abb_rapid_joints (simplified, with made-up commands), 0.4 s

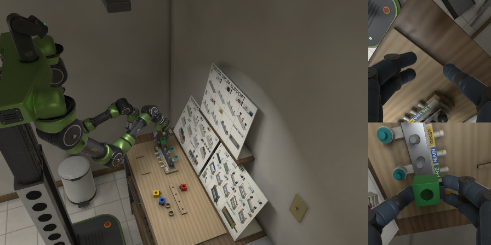R joints -38 26 77 -28 -75 -134, 573 107 146, -2 0 -100, -99 13 2, 30, tips 0 -24 144, 12 23 146, -12 23 146. L joints 4 -10 119 -20 -74 -150, 446 280 126, -1 0 -100, 83 56 -1, 33, tips 0 25 145, 12 -24 147, -12 -24 147. Torso joints 759. Base. Camera 172 -1090 1353, 31 70 -65, 92 -38 4
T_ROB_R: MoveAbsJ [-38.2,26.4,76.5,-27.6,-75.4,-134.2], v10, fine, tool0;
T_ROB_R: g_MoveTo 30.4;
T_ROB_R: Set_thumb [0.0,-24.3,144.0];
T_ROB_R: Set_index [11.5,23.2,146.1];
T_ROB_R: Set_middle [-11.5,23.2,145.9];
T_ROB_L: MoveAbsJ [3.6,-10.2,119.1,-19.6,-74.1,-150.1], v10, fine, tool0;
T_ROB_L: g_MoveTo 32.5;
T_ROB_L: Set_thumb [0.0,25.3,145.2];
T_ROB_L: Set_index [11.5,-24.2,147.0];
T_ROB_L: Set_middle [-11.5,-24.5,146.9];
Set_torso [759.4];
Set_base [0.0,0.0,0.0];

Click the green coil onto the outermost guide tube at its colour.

T_ROB_R: MoveAbsJ [-38.5,28.0,69.6,-25.2,-67.5,-137.3], v80, fine, tool0;
T_ROB_R: g_MoveTo 15.4;
T_ROB_R: Set_thumb [0.0,-4.2,136.9];
T_ROB_R: Set_index [11.5,6.2,140.1];
T_ROB_R: Set_middle [-11.5,6.2,139.9];
T_ROB_L: g_MoveTo 32.7;
T_ROB_L: Set_thumb [0.0,25.1,145.0];
T_ROB_L: Set_index [11.5,-24.0,147.0];
T_ROB_L: Set_middle [-11.5,-24.4,147.0];
Set_base [-0.1,-0.1,0.0];
